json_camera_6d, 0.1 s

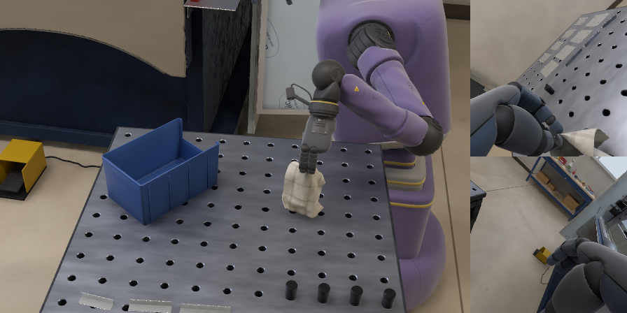R 108 -462 1882, -2 80 61, -98 -12 13, 83, tips 17 -11 104, 26 92 107, 7 92 107. L 160 22 1406, -3 80 59, 19 -58 79, 0, tips 17 -32 107, 26 -44 107, 7 -44 107. Camera 1815, 2 -80 -60
{"right": {"position": [0.108, -0.462, 1.882], "rotation": [-0.178, 0.594, -0.785, -0.984, -0.121, 0.132], "gripper": 0.083, "thumb": [0.017, -0.011, 0.104], "index": [0.026, 0.092, 0.107], "middle": [0.007, 0.092, 0.107]}, "left": {"position": [0.160, 0.022, 1.406], "rotation": [-0.980, -0.141, 0.138, 0.194, -0.578, 0.793], "gripper": 0.000, "thumb": [0.017, -0.032, 0.107], "index": [0.026, -0.044, 0.107], "middle": [0.007, -0.044, 0.107]}}

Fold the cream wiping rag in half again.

{"right": {"position": [0.109, -0.462, 1.882], "rotation": [-0.178, 0.592, -0.786, -0.984, -0.122, 0.131], "gripper": 0.083, "thumb": [0.017, -0.011, 0.104], "index": [0.026, 0.092, 0.107], "middle": [0.007, 0.092, 0.107]}, "left": {"position": [0.153, -0.001, 1.440], "rotation": [-0.955, -0.207, 0.215, 0.296, -0.580, 0.759], "gripper": 0.000, "thumb": [0.017, -0.042, 0.104], "index": [0.026, -0.037, 0.105], "middle": [0.007, -0.039, 0.106]}}
